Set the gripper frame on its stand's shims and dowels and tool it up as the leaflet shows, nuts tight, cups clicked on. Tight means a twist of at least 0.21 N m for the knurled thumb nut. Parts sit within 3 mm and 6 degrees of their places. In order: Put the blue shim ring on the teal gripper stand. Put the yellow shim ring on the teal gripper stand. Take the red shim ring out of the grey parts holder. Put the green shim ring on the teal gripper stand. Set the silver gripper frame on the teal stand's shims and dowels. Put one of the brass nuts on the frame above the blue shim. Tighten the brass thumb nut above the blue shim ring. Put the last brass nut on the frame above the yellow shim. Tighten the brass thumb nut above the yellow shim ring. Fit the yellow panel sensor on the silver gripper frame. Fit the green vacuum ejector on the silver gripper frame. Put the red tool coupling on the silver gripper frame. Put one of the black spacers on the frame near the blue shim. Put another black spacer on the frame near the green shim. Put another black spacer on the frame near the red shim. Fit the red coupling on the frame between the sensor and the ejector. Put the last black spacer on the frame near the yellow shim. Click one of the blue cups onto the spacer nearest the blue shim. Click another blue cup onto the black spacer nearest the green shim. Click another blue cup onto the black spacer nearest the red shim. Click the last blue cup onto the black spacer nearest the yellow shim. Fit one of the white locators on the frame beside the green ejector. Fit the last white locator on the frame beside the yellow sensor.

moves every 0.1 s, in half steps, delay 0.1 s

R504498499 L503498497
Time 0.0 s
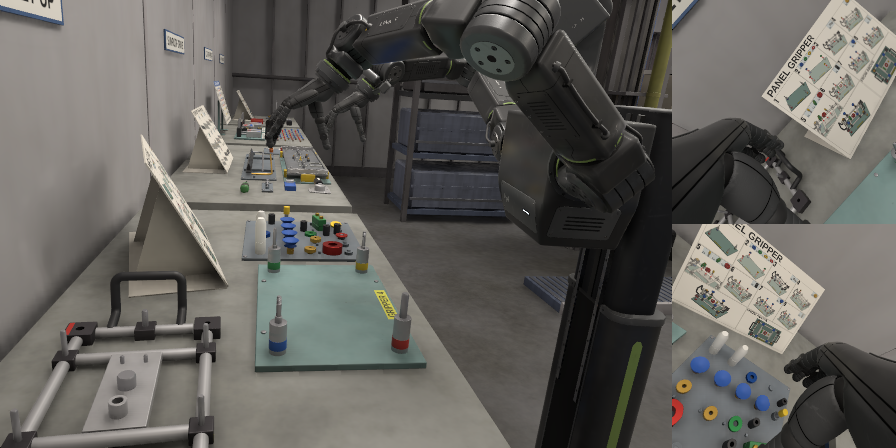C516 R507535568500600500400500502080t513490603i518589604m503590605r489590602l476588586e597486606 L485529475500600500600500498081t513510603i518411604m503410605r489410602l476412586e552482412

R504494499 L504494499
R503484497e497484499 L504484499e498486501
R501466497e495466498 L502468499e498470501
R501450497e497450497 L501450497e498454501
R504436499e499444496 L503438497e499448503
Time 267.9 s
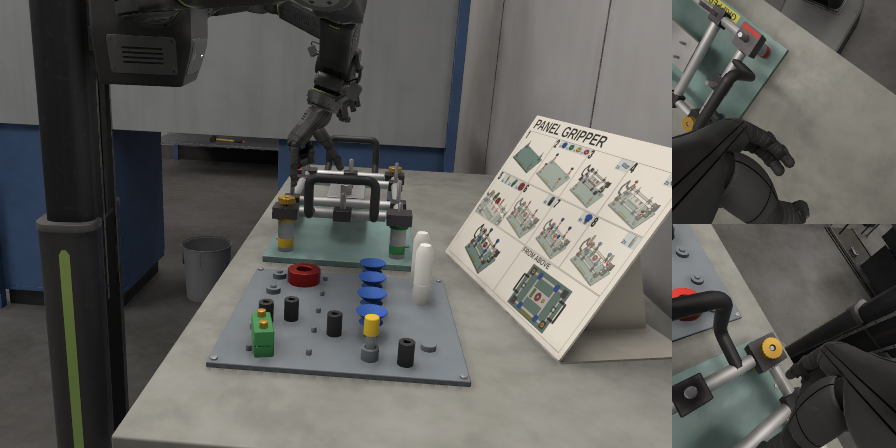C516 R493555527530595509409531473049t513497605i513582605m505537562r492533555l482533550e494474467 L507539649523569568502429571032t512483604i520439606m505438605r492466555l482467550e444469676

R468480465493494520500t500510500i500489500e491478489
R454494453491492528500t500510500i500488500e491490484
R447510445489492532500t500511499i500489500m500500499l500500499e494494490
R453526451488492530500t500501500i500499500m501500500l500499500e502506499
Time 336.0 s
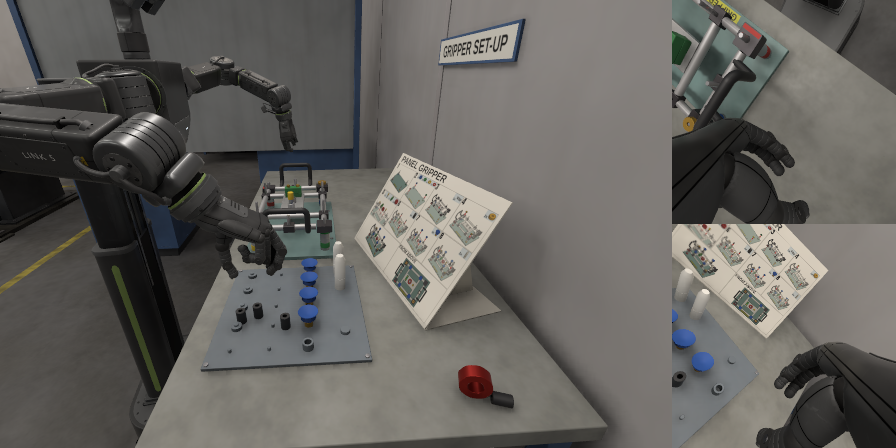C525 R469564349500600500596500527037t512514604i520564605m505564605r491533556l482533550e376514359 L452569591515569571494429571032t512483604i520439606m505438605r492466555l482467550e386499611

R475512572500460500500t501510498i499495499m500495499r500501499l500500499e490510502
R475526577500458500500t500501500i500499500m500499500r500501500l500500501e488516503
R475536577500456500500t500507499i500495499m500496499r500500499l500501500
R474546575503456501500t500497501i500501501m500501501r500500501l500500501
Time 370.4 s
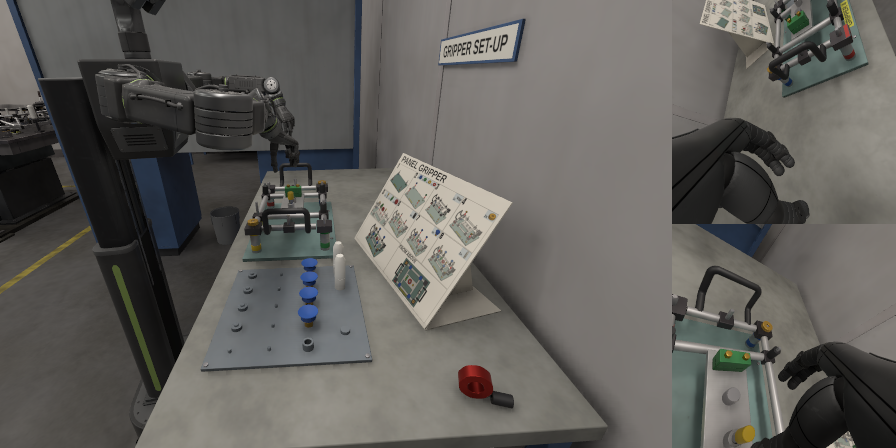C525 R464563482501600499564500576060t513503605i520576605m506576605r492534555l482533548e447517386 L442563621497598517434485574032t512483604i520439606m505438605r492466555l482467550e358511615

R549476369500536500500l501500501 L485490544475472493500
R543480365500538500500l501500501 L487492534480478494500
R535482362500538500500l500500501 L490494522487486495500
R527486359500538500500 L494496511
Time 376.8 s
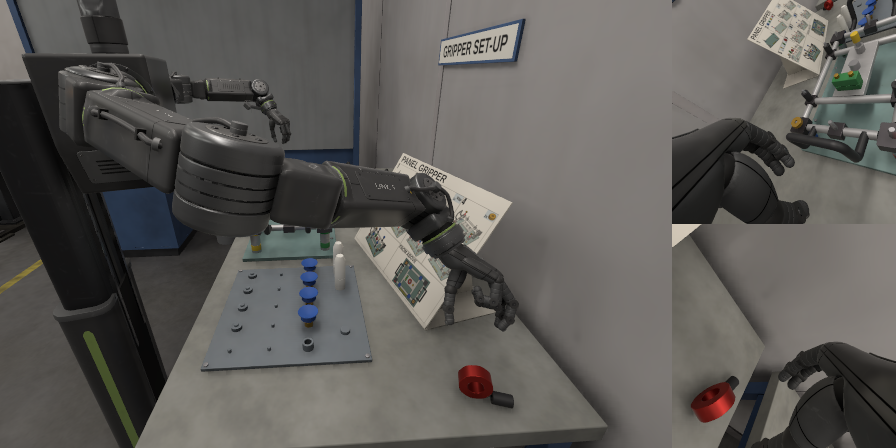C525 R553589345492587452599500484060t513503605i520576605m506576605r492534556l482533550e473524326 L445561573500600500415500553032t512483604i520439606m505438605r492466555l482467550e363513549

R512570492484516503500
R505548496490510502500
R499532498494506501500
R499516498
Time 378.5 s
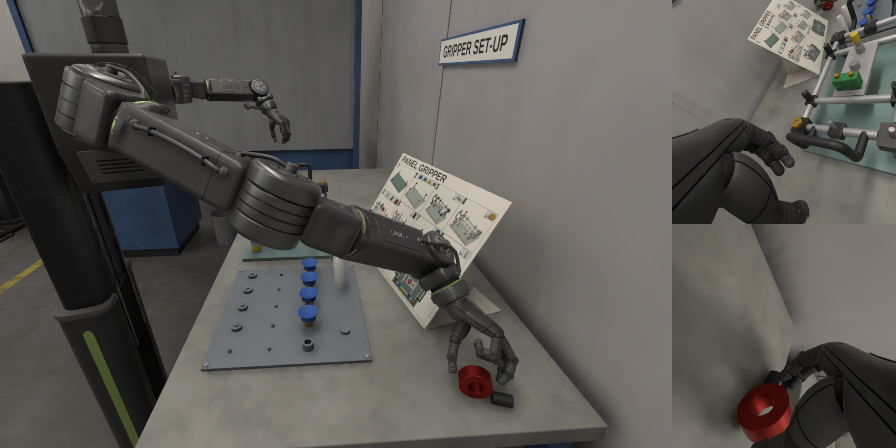C525 R556613343484582445596500473058t513503605i520575605m506574605r492534556l482533550e480539345 L445561573500600500415500553032t512483604i520439606m505438605r492466555l482467550e363512549

Rt500504500i500496500m500495500
Rt500504500i500495500m500495500
Rt500504500m500495500
Rt500504500i500495500m500499500
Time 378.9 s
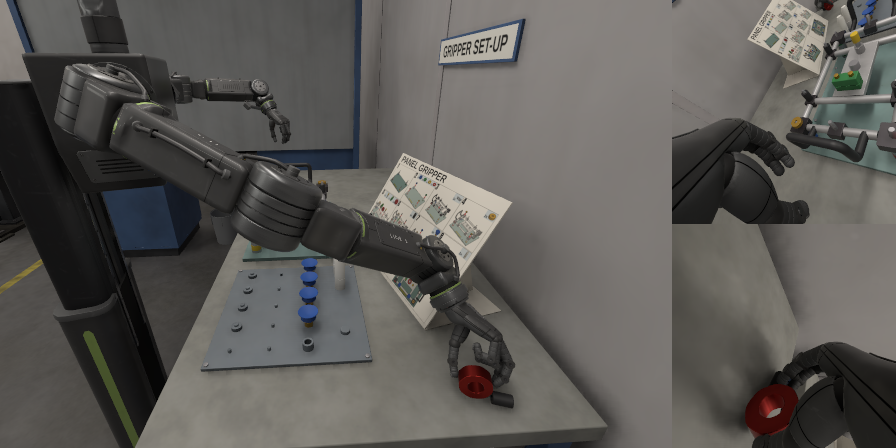C525 R556614343484582445596500473049t513507605i520570605m505569605r492534556l482533550e480539345 L445561573500600500415500553032t512483604i520439606m505438605r492466555l482467550e363512549

Rt500501500i501500500
Rt500510499i500496499m500495499r500500499l500500499
Rt501519498i499492499m500490498r500500497l500500498
Rt501525496i499488499m499487497l501500498
Rl501501498e495514502
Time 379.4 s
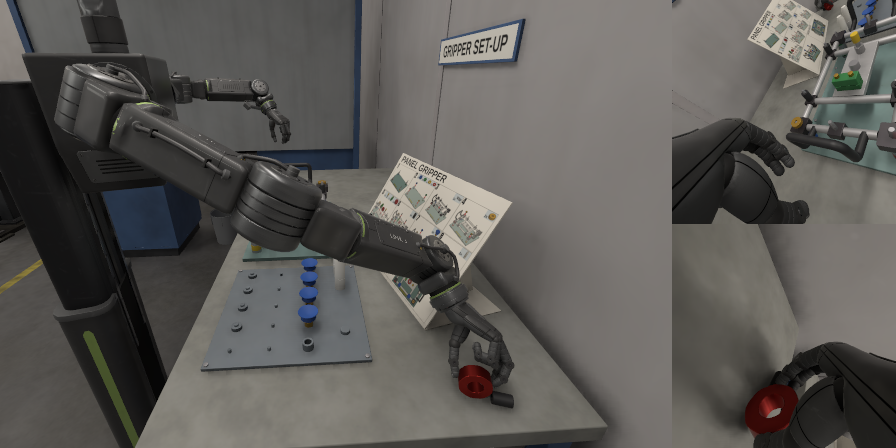C525 R556614343485582445596500473045t513510605i520568605m506568605r492534553l482533548e480539345 L445561573500600500415500553032t512483604i520439606m505438605r492466555l482467550e363512549

Rt502525495i499487498m499486497r500500498l501501498e487530501
Rr500500498e481542502
Ri499487498r500500498l500500498e477548503
Rr500500498l500500498e477550508
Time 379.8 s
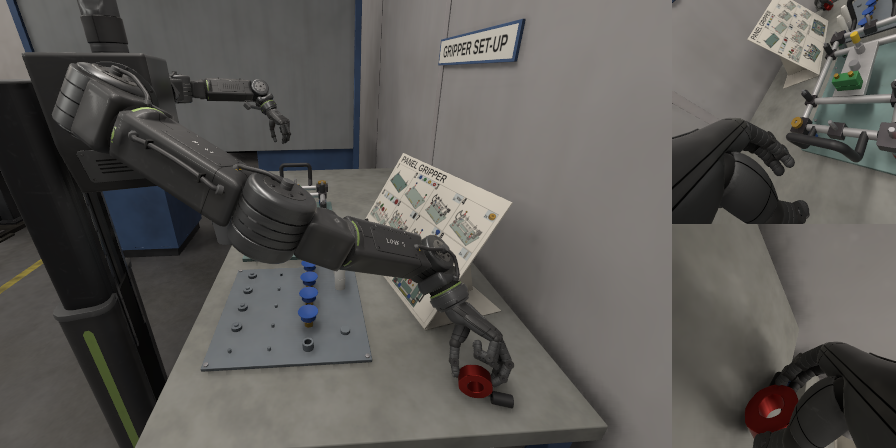C525 R556614343484582445596500473044t513510605i520567605m505567605r492534551l482534546e477545345 L445561573500600500415500553032t512483604i520439606m505438605r492466555l482467550e363512549

Re477550512
Rt501526495r500500498l500500498e478550519
Re477550523
Re479548527
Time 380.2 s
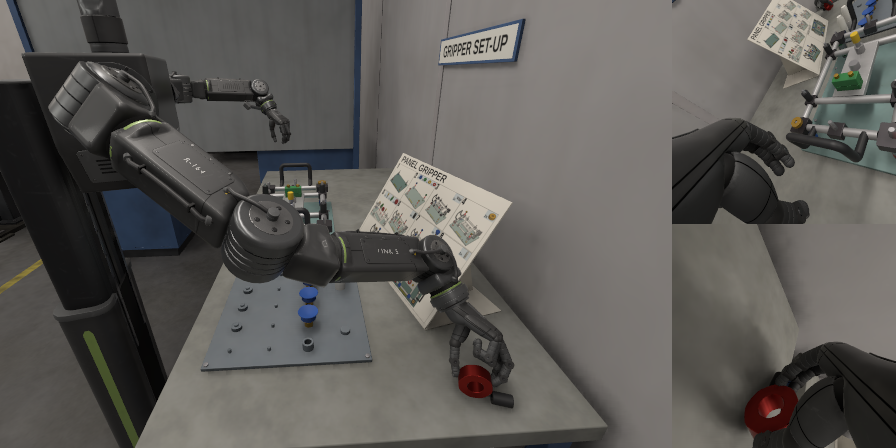C525 R556613343484582445596500473044t513510605i520567605m505567605r492534549l482534544e473553347 L445561573500600500415500553032t512483604i520439606m505438605r492466555l482467550e363512549

Rr500501499l500501499e480546533
Re480544539
Re483542545
Re484538549
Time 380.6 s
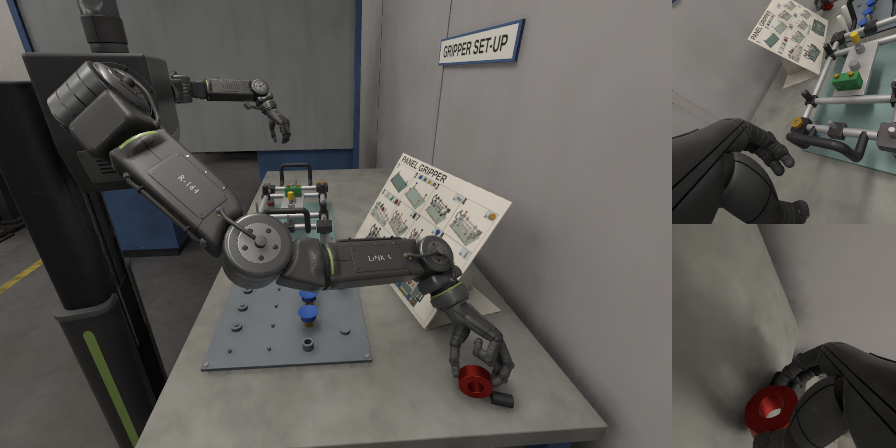C525 R556613343484582445596500473044t513510605i520567605m505567605r492535548l482535543e470559351 L445561573500600500415500553032t512483604i520439606m505438605r492466555l482467550e363512549

Rt500526495r500501499e487534554
Re488530558
R497492499
R497484499
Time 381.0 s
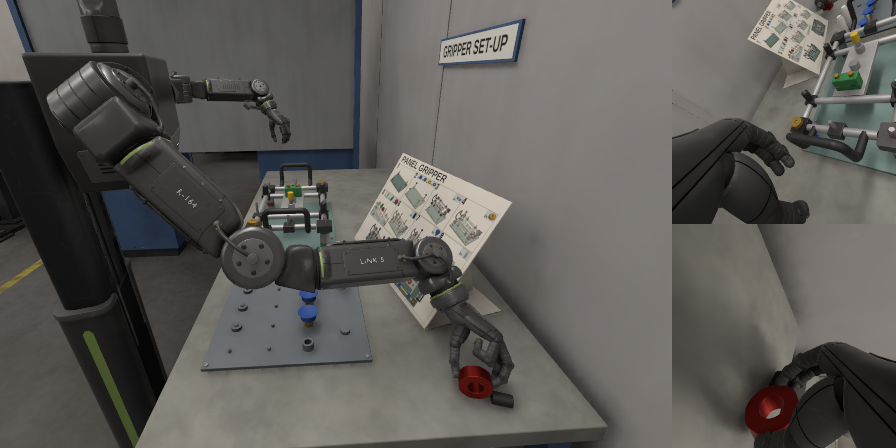C525 R556614343484582445596500473044t512510605i520567605m505567605r492535547l482535543e467566359 L445561573500600500415500553032t512483604i520439606m505438605r492466555l482467550e363512549

R493470499503500497500
R483464501508498492500e474520490
R459462507516494486500
R436466513525490482500
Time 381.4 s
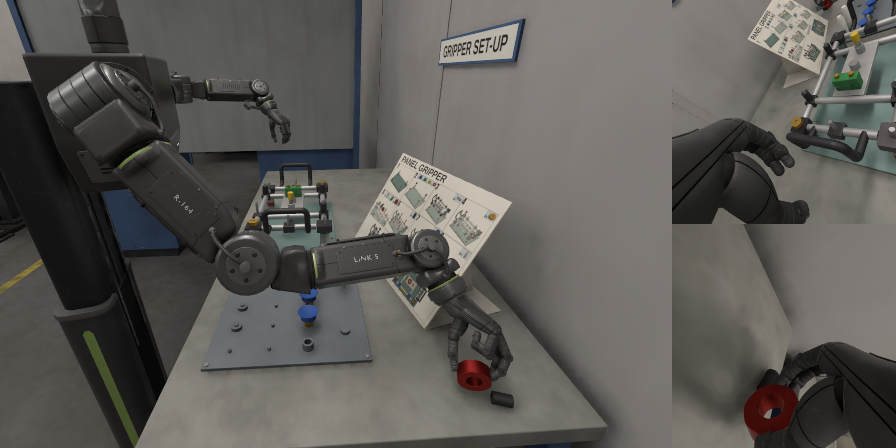C525 R555609343487584448596498474044t512510605i520567605m505566605r492536547l482535543e464569360 L445561573500600500415500553032t512483604i520439606m505438605r492466555l482467550e363512549

R415472516530488480500
R403478519535488480500
R397484519539488480500
R397488519540486482500
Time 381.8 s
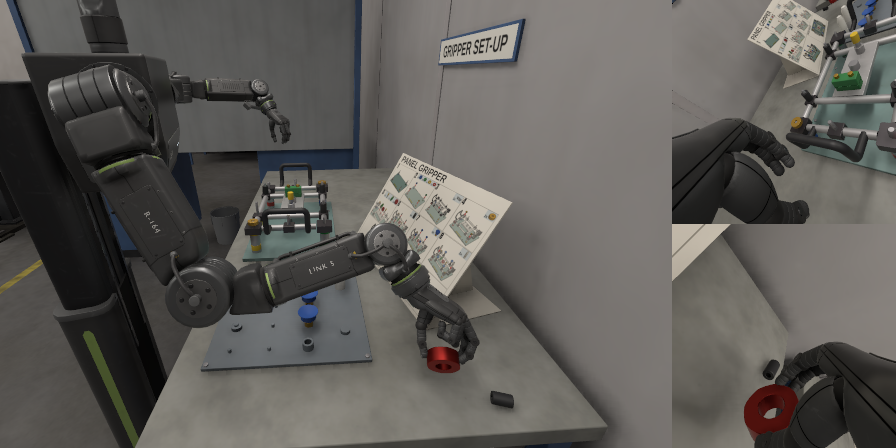C525 R541605347501593463597491480044t512510605i520567605m505566605r492536547l482535543e447578354 L444561573500600500415500553032t512483604i520439606m505438605r492466555l482467550e363512549

R397490519541486484500t503525495i498487498m501488497
R398492521542486486500
R398494521544486487500e382506471
R398496521545486489500e382494465
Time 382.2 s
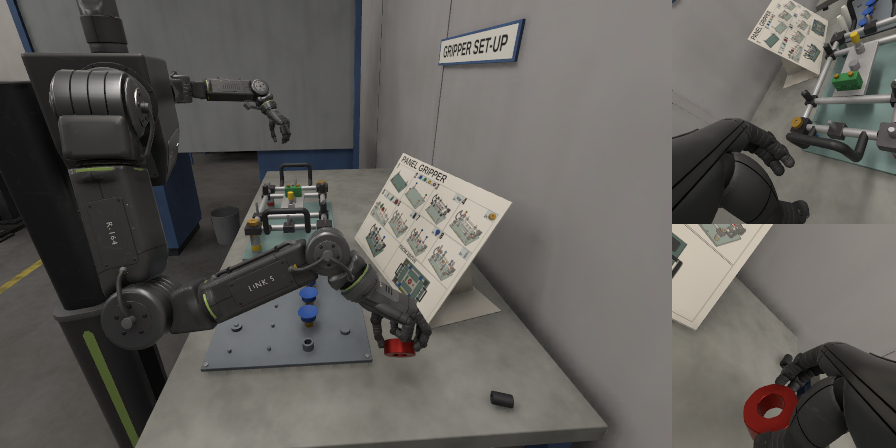C525 R523603351513598488598485485044t513510605i520567605m505566605r492536547l482535543e426583349 L445561573500600500415500553032t512483604i520439606m505438605r492466555l482467550e364512549

R398498521546486490500e384486466
R400500520546486495500e385478472
R400502520547486497500
R400504522548486499500
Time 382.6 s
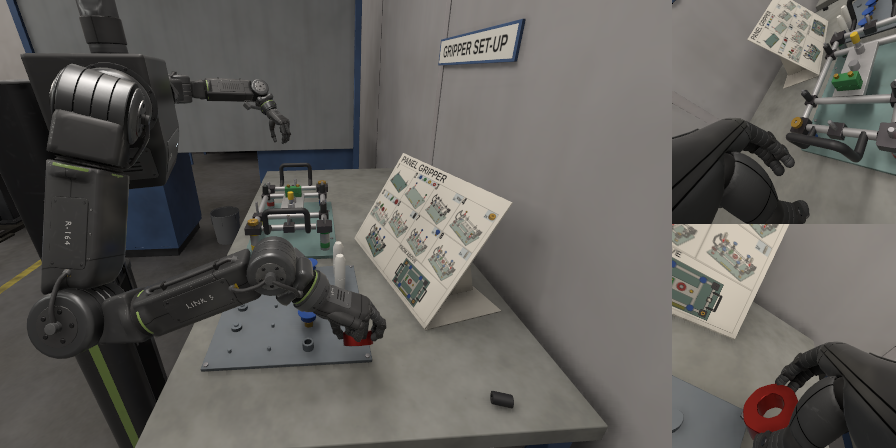C525 R504602357518597518598483490044t513510605i520567605m506566605r492536547l482535543e400580342 L444561573500600500415500553032t512483604i520439606m505438605r492466555l482467550e364512549

R400506522546486499500
R400506522547486501500
R400508520547486503500
R401510520549486507500
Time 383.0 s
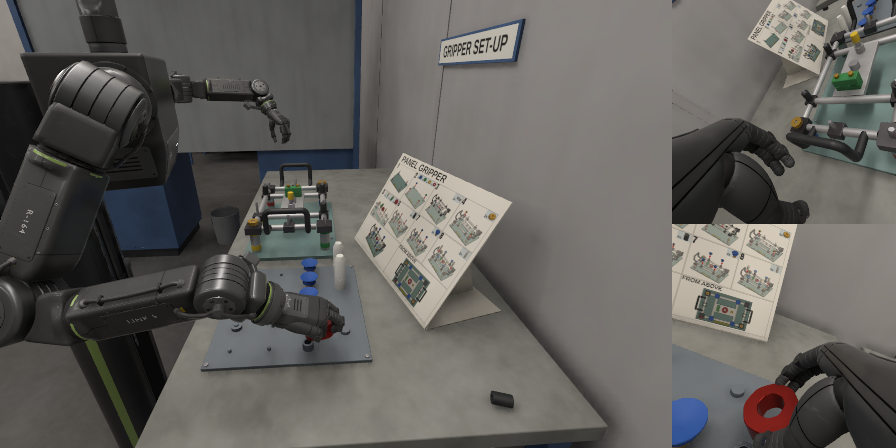C525 R487603362515588544599486494044t513510605i520567605m506566605r492536547l482535543e383572339 L444561573500600500415500553032t512483604i520439606m505438605r492466555l482467550e364512549

R401514520548486509500e429446483
R404516521546486510500e438452494
R406520520545486513500e446462506
R410522520543486514500e456472513
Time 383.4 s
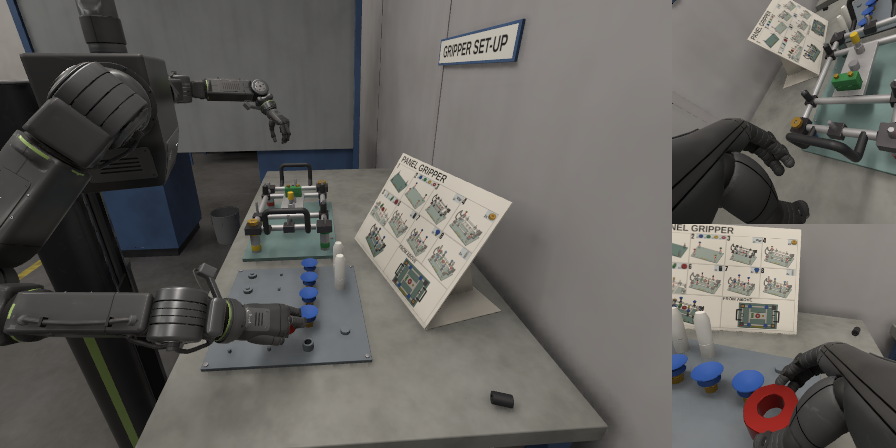C525 R472605366508576565600491499044t513510605i520567605m506566605r492536547l482535543e373565337 L444561573500600500415500553032t512483604i520439606m505438605r492466555l482467550e364512549

R422526517539488513500e470484516
R440528513532490512500
R462526508522494510500
R479522503513496505500
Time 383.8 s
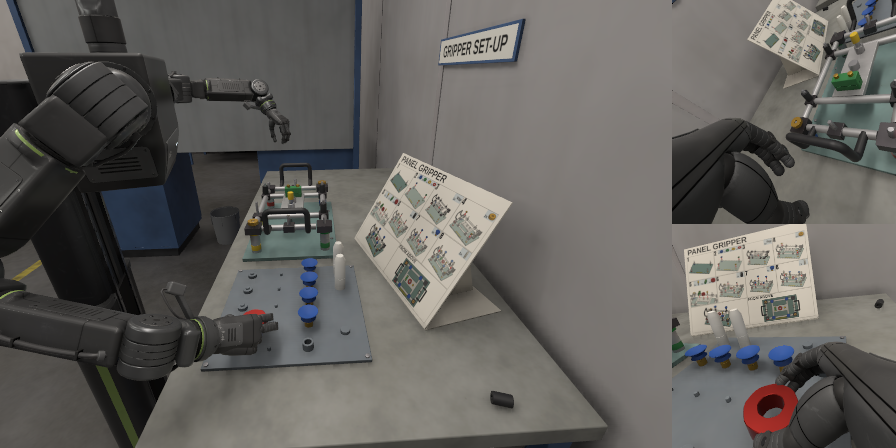C525 R459609369498561579600498504044t513510605i520567605m506566605r492536547l482535543e367561340 L444561573500600500415500553032t512483604i520439606m505438605r492466555l482467550e364512549

R494516501
R497508499
R499502498501500502500
hold
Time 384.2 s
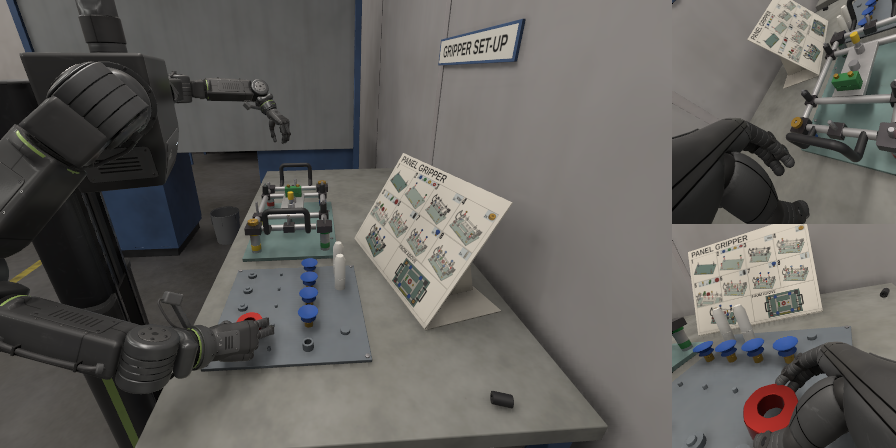C525 R457611370496558582600499505044t513510605i520567605m506566605r492536547l482535543e367562341 L444561573500600500415500553032t512483604i520439606m505438605r492466555l482467550e364512549

hold
R501504497493500499500
R502508499486500498500t502537489i498481496m500482494
R502510499483500497500t503543484i498477494m499479492
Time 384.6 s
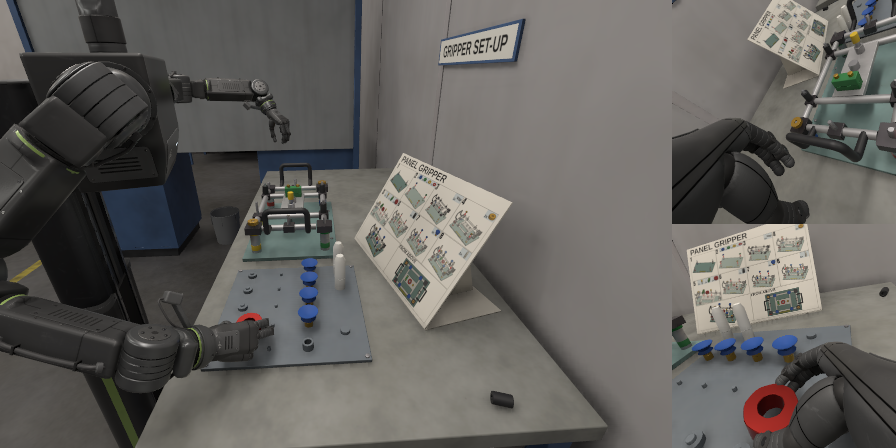C525 R457611369496559580600500505044t513510605i520567605m506566605r492536547l482535543e367562340 L444561573500600500415500553032t512483604i520439606m505438605r492466555l482467550e364512549

R502512499484500498500t504545483i498475494m499477492
R501512497490500498500t505545482
R499512498t504535489i498481496m500482494
R499508498t501513498i499493499m500494498
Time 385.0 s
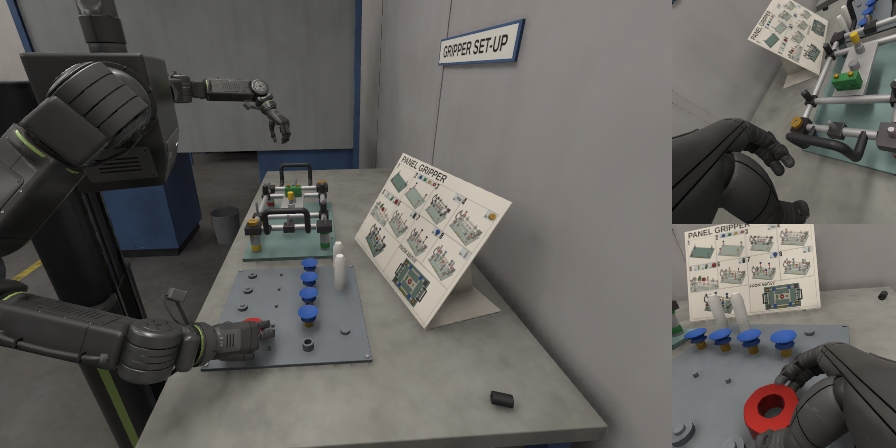C525 R457614369497566575600499506043t512511605i521567605m505566605r492536547l482535543e367562340 L444561573500600500415500553032t512483604i520439606m505438605r492466555l482467550e364512549

Rt500499500i499500500m500501500
Rt500499500i500502500
Rt500499500i500502500m500502500
Rt500499500i500502500m500502500
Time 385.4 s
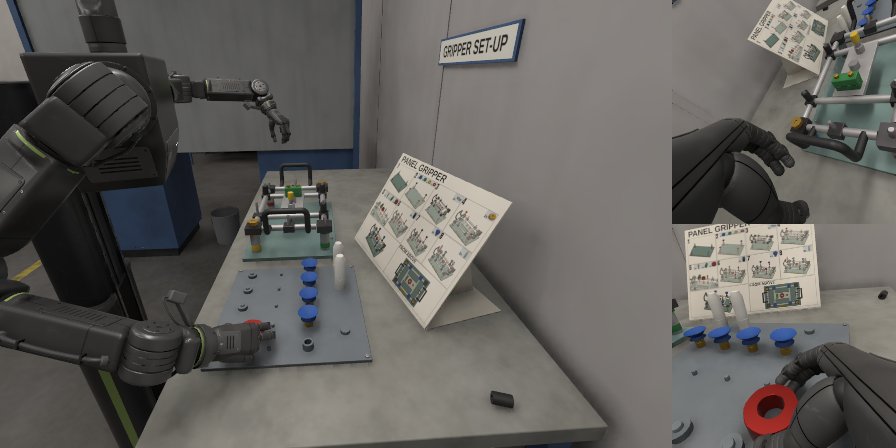C525 R457615369497566575600498506048t512508604i520569606m505568605r492536547l482535543e367562341 L444561573500600500415500553032t512483604i520439606m505438605r492466555l482467550e364512549

Rt500495500i500505500m500506500r500500501l500500501
Rt500492500i500508500m500508500r500499504l501498502
Rt501494500r500499503l500498504
Rt501498500i499503500r500499506l500499503
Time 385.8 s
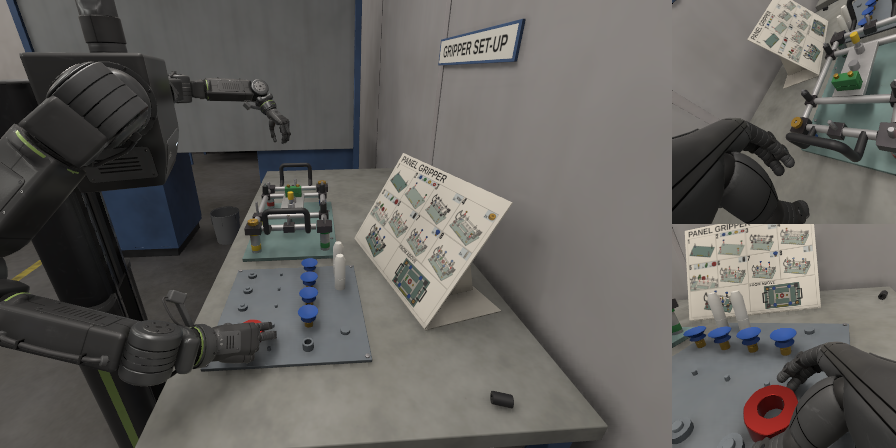C525 R457615369497566575600498506060t512502605i521575606m505574605r492535550l482534544e367562341 L444561573500600500415500553032t512483604i520439606m505438605r492466555l482467550e364512549

Rl500500502
Rt500501500l500500501
Rr500500502l500500501
Rl500500501
Rl500500501
Rl500500501
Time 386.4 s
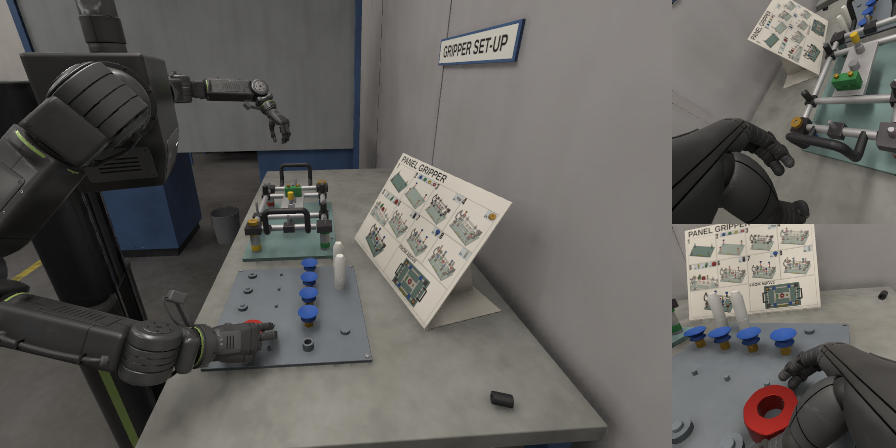C525 R457615369497566575600498506062t513502605i520576606m505576605r492534555l482533549e367562341 L444561573500600500415500553032t512483604i520439606m505438605r492466555l482467550e364512549

Rl500500501
Rl501500502
R501502497
R503502497
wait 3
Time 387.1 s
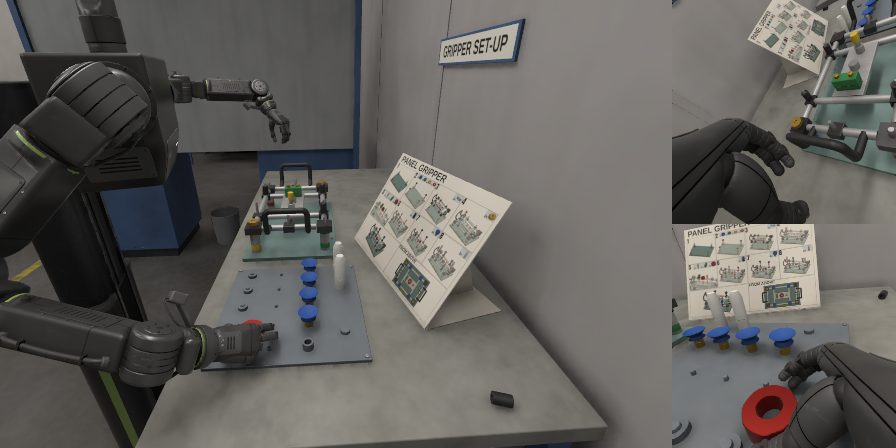C525 R458615369497566575600498506062t513502605i520576606m505576605r492534555l482533550e367562341 L444561573500600500415500553032t512483604i520439606m505438605r492466555l482467550e364512549

R499490498
R499480498
R499472498497496499500
R502468499493490499500
R502476499488478497500
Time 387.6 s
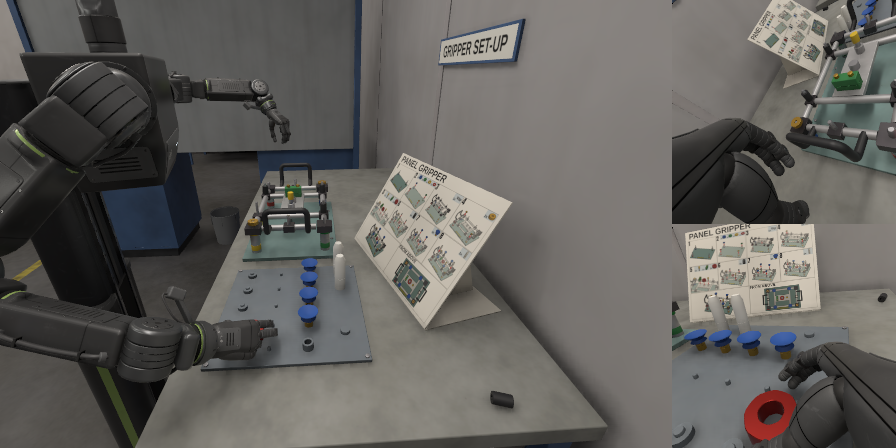C525 R457611369496567574600498507062t513502605i520576606m505576605r492534555l482533550e367560339 L444561573500600500415500553032t512483604i520439606m505438605r492466555l482467550e364512549

R502484499485468496500
R502492499484462494500
R504494500482460493500
R503496501481460491500
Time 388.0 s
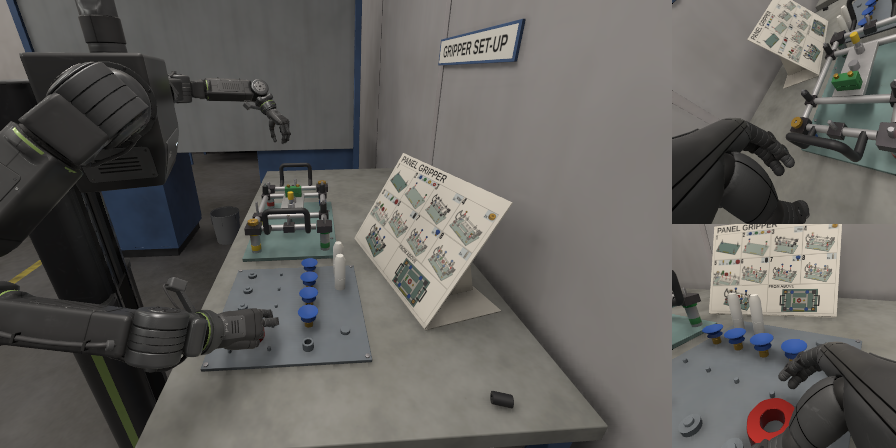C525 R457609369485573566597497525062t513502605i520576606m505576605r492534555l482533550e372559331 L444561573500600500415500553032t512483604i520439606m505438605r492466555l482467550e364512549

R503496501483460490500
R501496502483460490500
R501496502484460488500
R501496502484460488500
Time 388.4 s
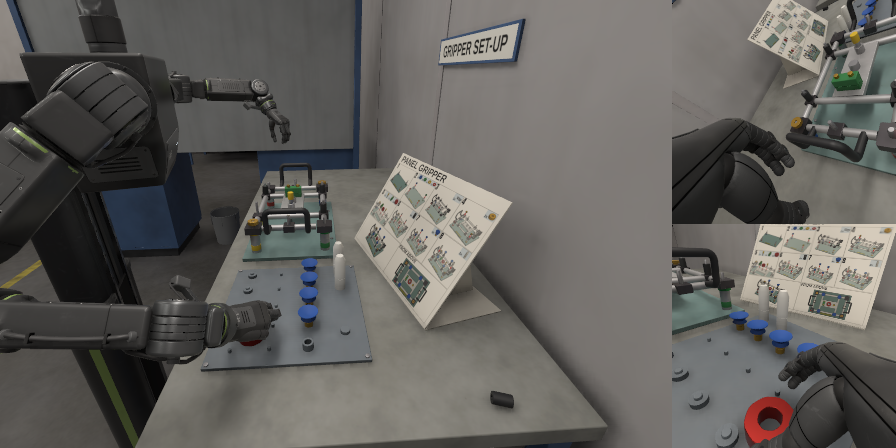C525 R458608369476581554589496545062t513502605i520576606m505576605r492534555l482533550e377558326 L444561573500600500415500553032t512483604i520439606m505438605r492466555l482467550e364512549

R501494502484462488500
R501494502485462487500
R499496503485460487500
R499496503486460484500
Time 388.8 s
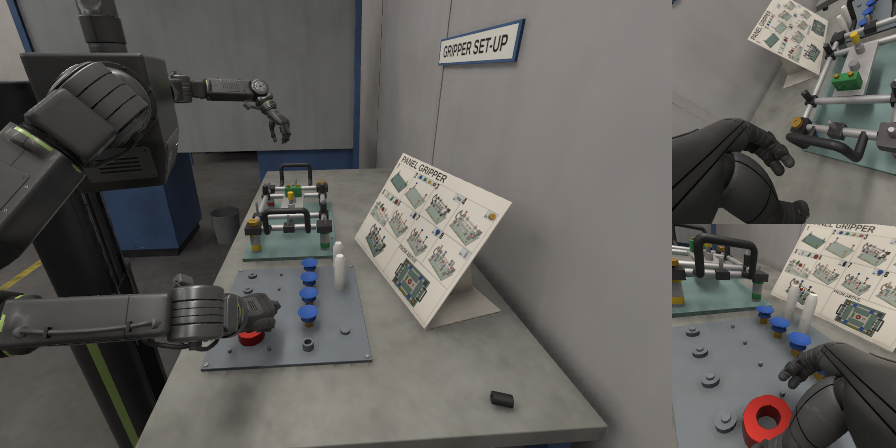C525 R458608369472587540575495565062t513502605i520576606m505576605r492534555l482533550e383557320 L444561573500600500415500553032t512483604i520439606m505438605r492466555l482467550e364512549

R499496503486460484500
R499496503488460483500
R499496503488460483500
R496496502488460483500
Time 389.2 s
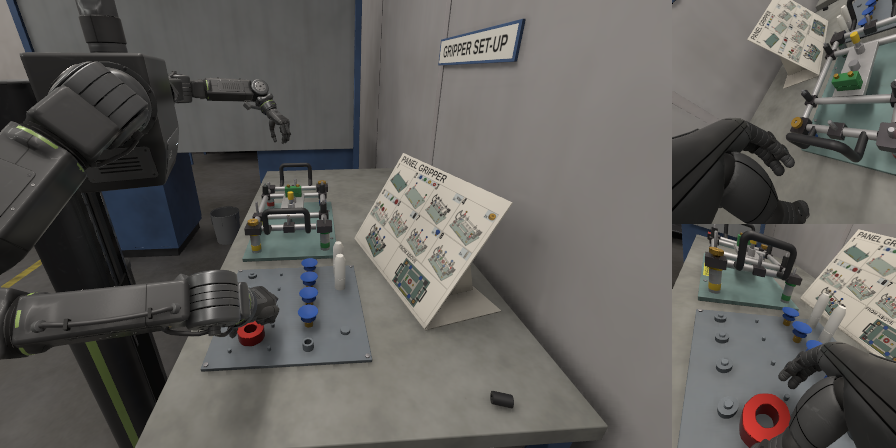C525 R458607370472593525557495582062t513502605i520576606m505576605r492534555l482533550e389556316 L444561573500600500415500553032t512483604i520439606m505438605r492466555l482467550e364512549

R496496502490462483500
R496496502490462483500
R496496502492460482500
R496498502492460482500
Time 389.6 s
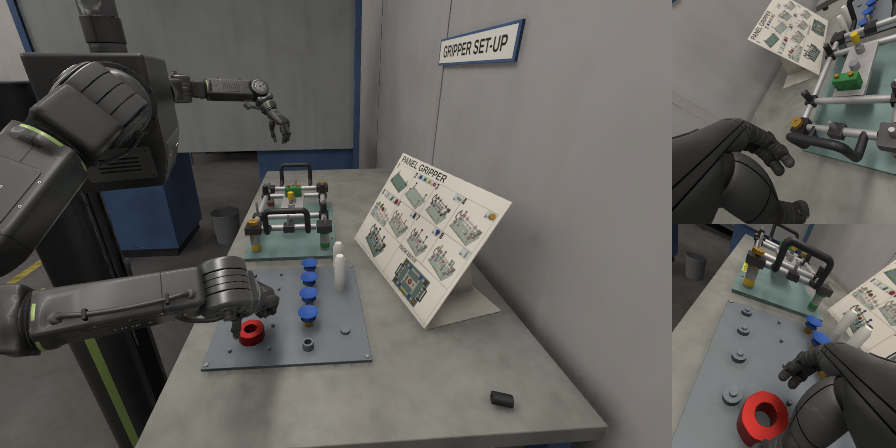C525 R457607370479597511532496595062t513502605i520576606m505576605r492534555l482533550e396554312 L444561573500600500415500553032t512483604i520439606m505438605r492466555l482467550e364512549

R496498502494460481500
R495500502494460481500
R496500502496460480500
R496502502496462480500
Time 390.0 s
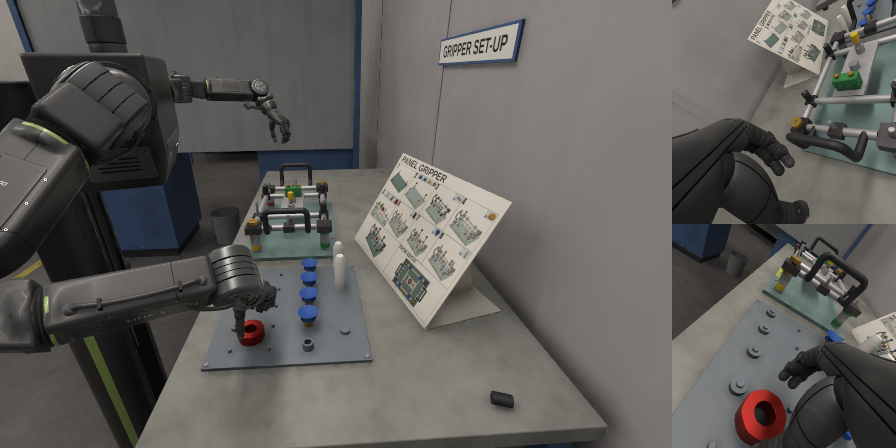C525 R457607370487599504511498599062t513502605i520576606m505576605r492534555l482533550e399552311 L445561573500600500415500553032t512483604i520439606m505438605r492466555l482467550e364512549

R496502500497464479500
R497504499498472486500
R497506499500482491500
hold
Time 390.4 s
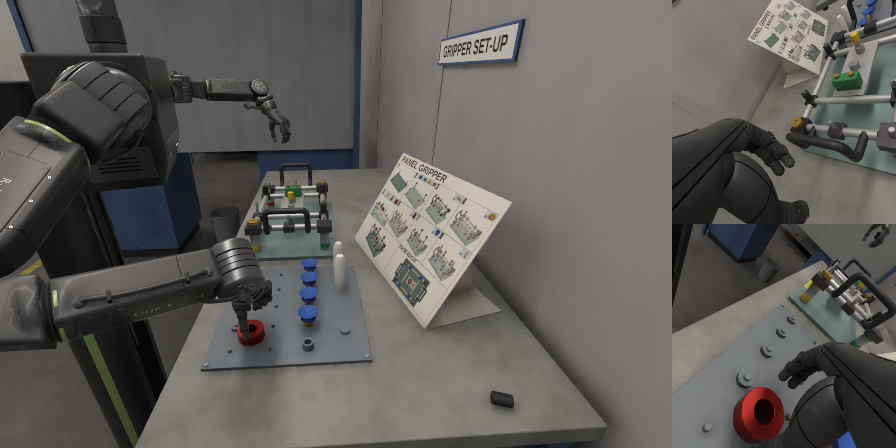C525 R457607370498600500489500599062t513502605i520576606m505576605r492534555l482533550e402551309 L445561573500600500415500553032t512483604i520439606m505438605r492466555l482467550e364512549

hold
hold
R498508501
R499516503
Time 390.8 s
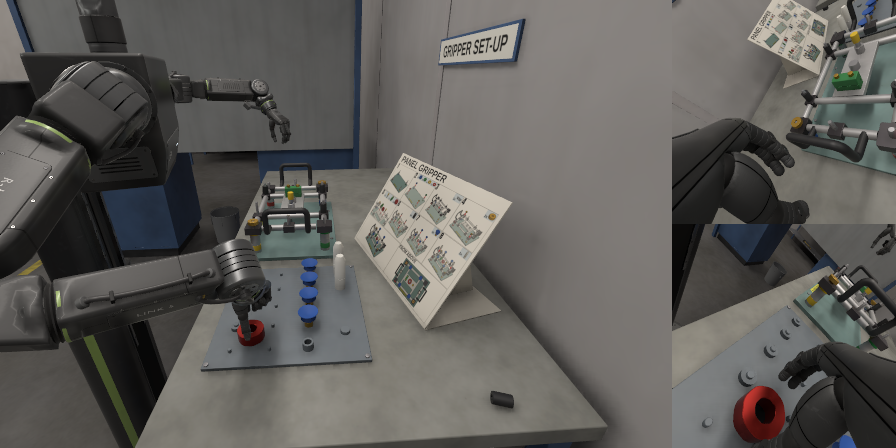C525 R457608371500600500486500599062t513502605i520576606m505576605r492534555l482533550e402551309 L445561573500600500415500553032t512483604i520439606m505438605r492466555l482467550e364512549

R499524503
R498528501
R498528501
R497524499t500503500i500498500m500497500
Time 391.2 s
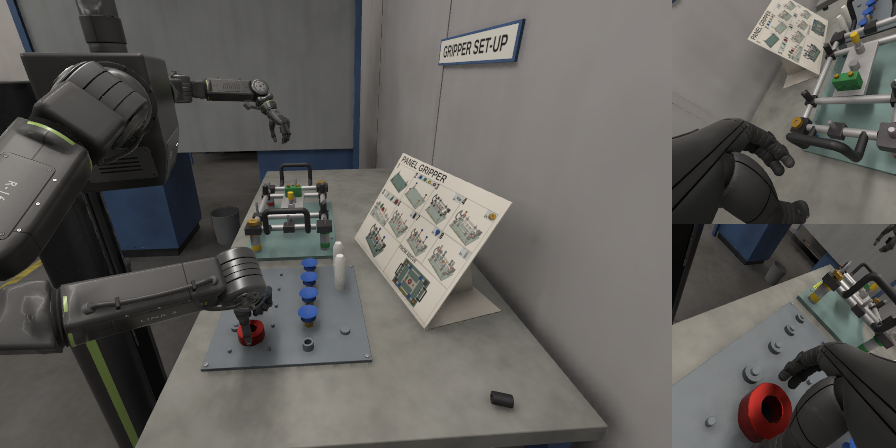C525 R457613371500600500486500599062t513502605i520576606m505576605r492534555l482533550e403553310 L445561573500600500415500553032t512483604i520439606m505438605r492466555l482467550e364512549

R499516498t500505500i500496500m500495500
R499510498m500495500
R499504498t500505500i500496500m500495500
Rt500504500i500496500m500495500
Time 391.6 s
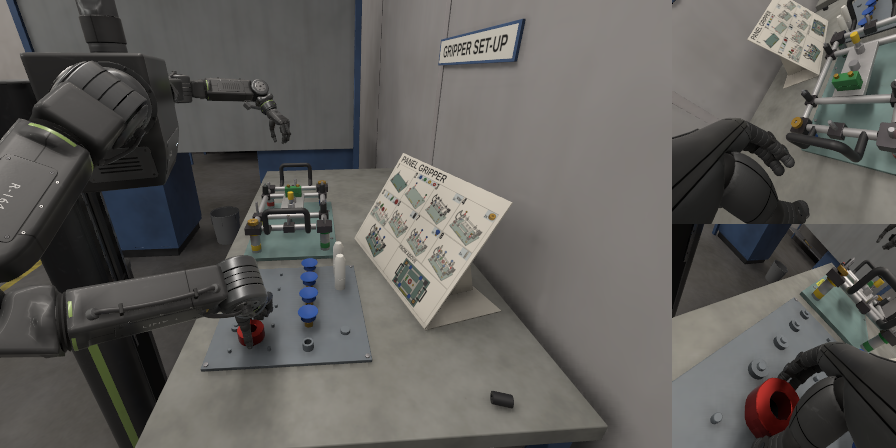C525 R457615371500600500486500599053t513506605i520572606m505571605r492534555l482533550e403553311 L445561573500600500415500553032t512483604i520439606m505438605r492466555l482467550e364512549

Rt500504500i500496500m500495500
Rt500504500i500496500m500495500
Rt500499500i500496500m500501500
R499498498t500501500i501500500m500499500
R499490498t500511499i500497499m500495499r500500499l500500499
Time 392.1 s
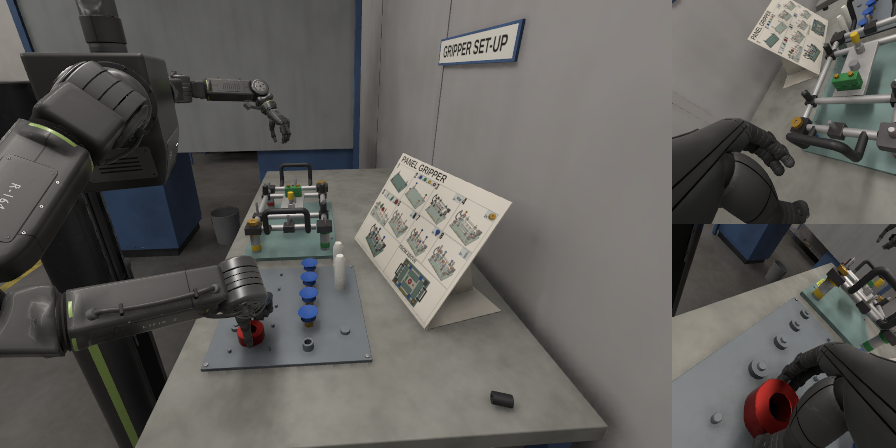C525 R457615371500600500486500599048t513508605i520569606m505568605r492534555l482533550e403553311 L445561573500600500415500553032t512483604i520439606m505438605r492466555l482467550e364512549

R499478498t501521497i499492499m500490498r500500497l500500498
R498458501500496500500t502526495i499489498m500488497
R499438507500492500500i499489499m500488497l500500498e521468478
R501418522500488500500t502525495i499486498m500485496r500500498l501500498e545456469
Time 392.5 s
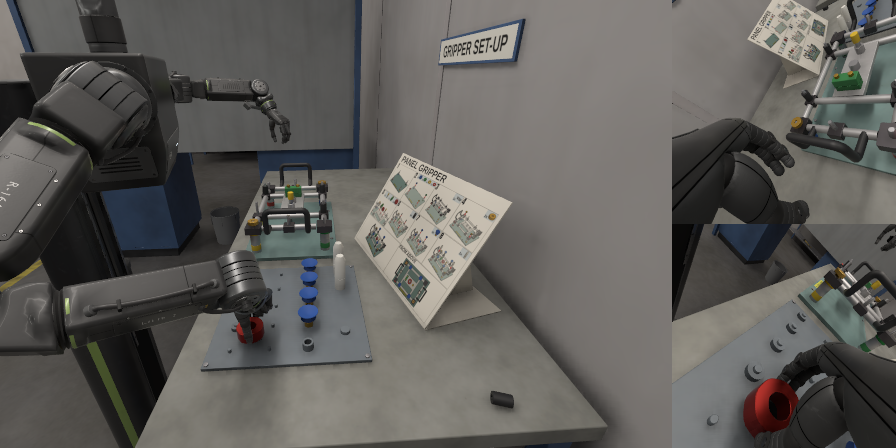C525 R457612371500600500485500599045t513511604i520568605m505568605r492534553l482533548e403552310 L445561573500600500415500553032t512483604i520439606m505438605r492466555l482467550e364512549

R503406540500484500500r500500498e567456468
R503404566500480500500r500500498l500500498e604448469
R503406586500478500500e632450483
R501418596501478502500m499487497r499500498l500500498e645464501
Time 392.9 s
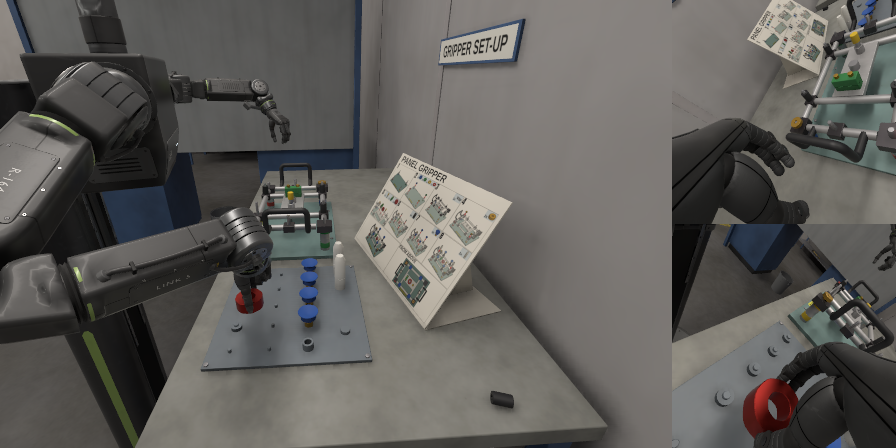C525 R458597378500600500477500597044t513510604i520568605m506567605r492534551l483533546e413545305 L444561573500600500415500553032t512483604i520439606m505438605r492466555l482467550e364512549

R502430598501480502500e631506529
R502440604503480501500r500500498l500501498e617556562
R505442614502478499500e619582591
R505446625502476499500e630578615
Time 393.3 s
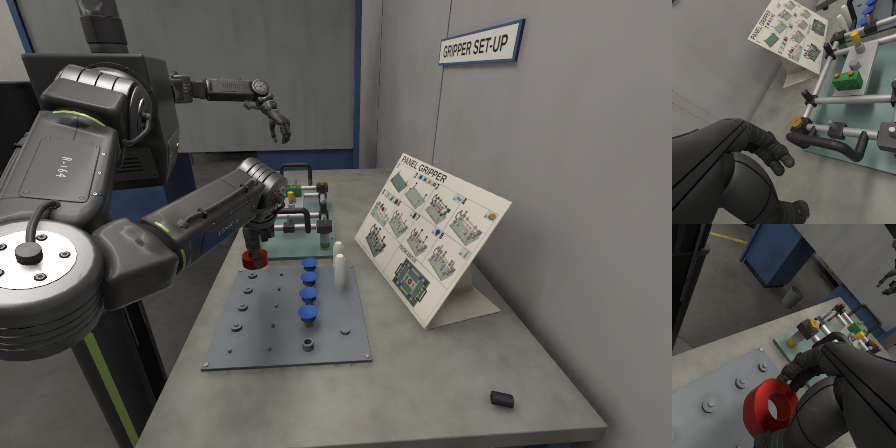C525 R458583397500600499463501593044t513510604i520568605m504567605r492534549l482534544e442548312 L445561573500600500415500553032t512483604i520439606m505438605r492466555l482467550e364512549

R505452629502476499500r500501499l500501499e636552628
R506460633502476499500e632524634
R505464634502476499500e623502638
R504468636503476501500e613482640
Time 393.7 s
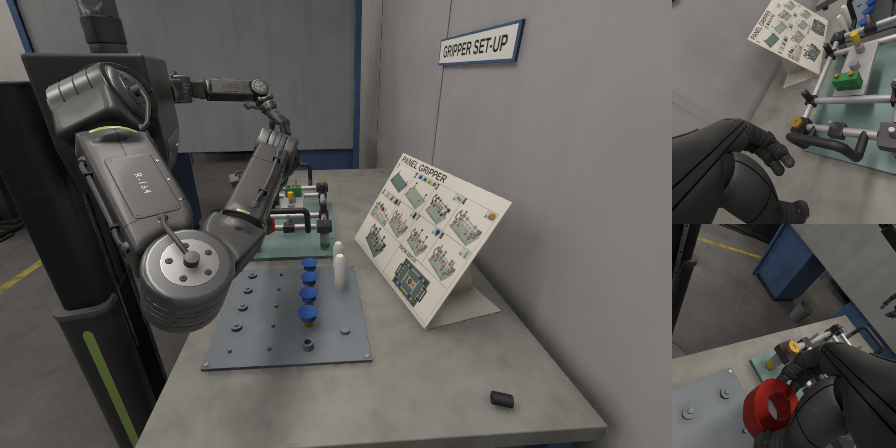C525 R459576417500600499452501588044t513510604i520568605m504566605r492535548l482535543e459555329 L445561573500600500415500553032t512483604i520439606m505438605r492466555l482467550e364512549

R504472636503478501500r499501499e603464638
R504476636502478499500e591448637
R505482635502478499500e577436634
R505486635504476498500e562426634
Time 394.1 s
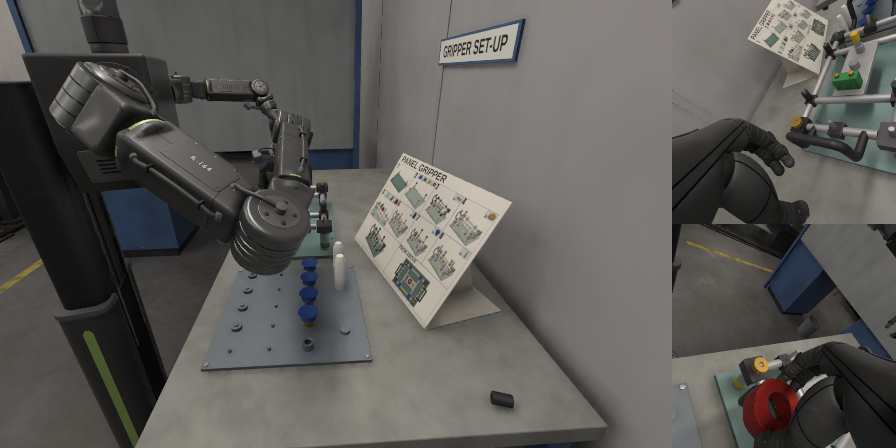C525 R460571440499600499440501580044t513510604i520568605m504566605r491535547l482535543e478550353 L445561573500600500415500553032t512483604i520439606m505438605r492466555l482467550e363513549

R504492636504476498500e547422635
R504498636504476498500e531422639
R505504635502478499500e511438639
R505512635504478498500e493450643
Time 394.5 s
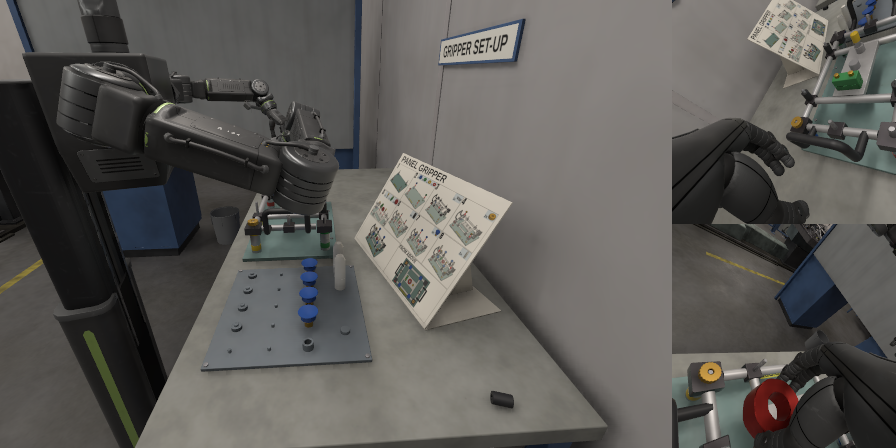C525 R461570467499600499428500569044t513510604i520568605m504566605r491536547l482535543e487534383 L445561573500600500415500553032t512483604i520439606m505438605r492466555l482467550e363512549

R505520634504478498500e474468643
R504530623504480498500e461476640
R504540608504480498500e450486625
R503548580503484497500
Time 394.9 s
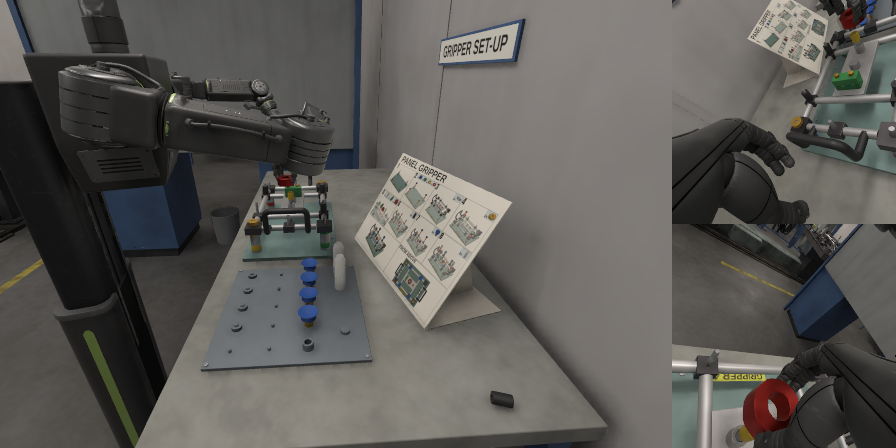C525 R462573487499600499421500561044t513510604i520568605m504566605r491536547l482535543e484530402 L445561573500600500415500553032t512483604i520439606m505438605r492466555l482467550e363513549

R499552553503486497500
R499544527
R499532512
R499518503
